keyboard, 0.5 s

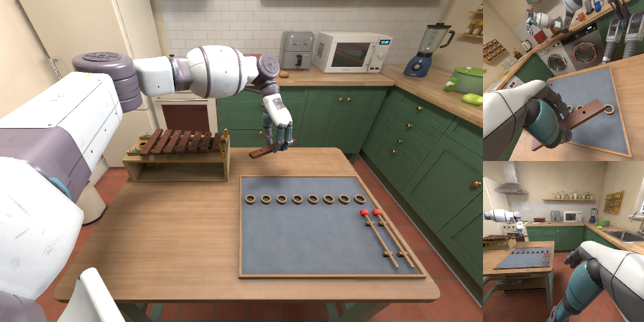R 585 218 -250, -47 83 30, 33 -15 93, 119, tips 21 -13 152, 30 130 154, 6 130 155. L 118 384 591, 0 100 1, -54 -1 84, 23, tips 21 -35 154, 34 -79 155, 9 -79 155. Base. Head 40 38. Camera 1370, 0 61 79, 100 0 0

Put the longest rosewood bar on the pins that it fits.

L> a119 r5 w21 q13 x15
